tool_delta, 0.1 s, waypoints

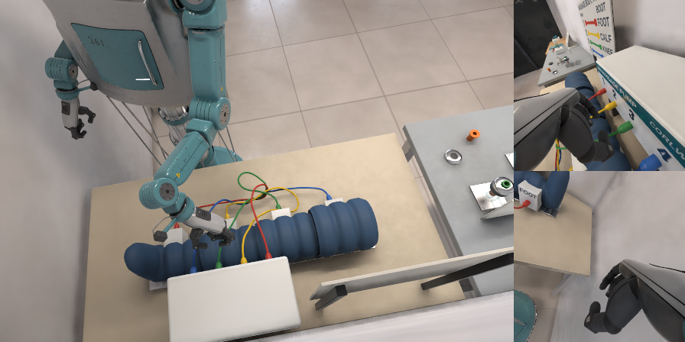R -652 927 642, 7 99 16, -38 17 -91, 16, tips 17 25 106, 17 69 108, 7 44 74. L -175 863 202, -5 90 -43, -98 -12 -15, 15, tips 17 -26 106, 17 -69 108, 6 -43 74. Base. Camera 1928, -6 90 44, 100 7 0

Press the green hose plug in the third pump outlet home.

R500500500500500501501t499500500i500501500m500500500 L444508432494493503501t500500500i500500500m500500500 B500500500
